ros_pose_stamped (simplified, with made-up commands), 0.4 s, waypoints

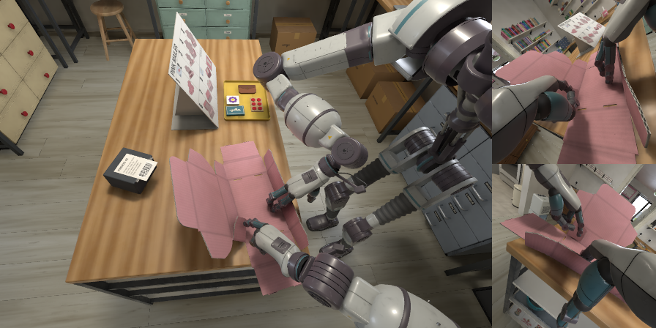R 478 19 836, 9 0 -100, 100 -2 9, 119, tips 22 -14 152, 30 129 154, 6 130 154. L 633 132 848, 19 -16 -97, -47 85 -23, 0, tips 44 -96 117, 40 -136 149, 8 -50 80. Base. Camera 774 295 1574, -21 -52 -83, -96 29 6
right_pose: {position: {x: 0.4782, y: 0.0187, z: 0.8359}, orientation: {x: 0.714, y: 0.699, z: 0.032, w: 0.031}}
right_gripper: {position: 0.1190}
right_thumb: {thumb_x: 0.0216, thumb_y: -0.0136, thumb_z: 0.1519}
right_index: {index_x: 0.0296, index_y: 0.1286, index_z: 0.1539}
right_middle: {middle_x: 0.0058, middle_y: 0.1302, middle_z: 0.1543}
left_pose: {position: {x: 0.6327, y: 0.1318, z: 0.8476}, orientation: {x: -0.252, y: 0.960, z: -0.102, w: 0.071}}
left_gripper: {position: 0.0000}
left_thumb: {thumb_x: 0.0443, thumb_y: -0.0958, thumb_z: 0.1167}
left_index: {index_x: 0.0397, index_y: -0.1360, index_z: 0.1494}
left_middle: {middle_x: 0.0077, middle_y: -0.0501, middle_z: 0.0802}
base: {forward: 0.0000, left: 0.0000, turn_left: 0.000}

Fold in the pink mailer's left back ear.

right_pose: {position: {x: 0.4776, y: 0.0185, z: 0.8301}, orientation: {x: 0.714, y: 0.700, z: 0.021, w: 0.018}}
right_gripper: {position: 0.1183}
right_thumb: {thumb_x: 0.0214, thumb_y: -0.0134, thumb_z: 0.1516}
right_index: {index_x: 0.0296, index_y: 0.1299, index_z: 0.1537}
right_middle: {middle_x: 0.0057, middle_y: 0.1256, middle_z: 0.1557}
left_pose: {position: {x: 0.6141, y: 0.1845, z: 0.8537}, orientation: {x: -0.196, y: 0.972, z: -0.112, w: 0.064}}
left_thumb: {thumb_x: 0.0450, thumb_y: -0.0962, thumb_z: 0.1170}
left_index: {index_x: 0.0394, index_y: -0.1361, index_z: 0.1494}
left_middle: {middle_x: 0.0077, middle_y: -0.0500, middle_z: 0.0798}
base: {forward: 0.0001, left: 0.0001, turn_left: 0.000}
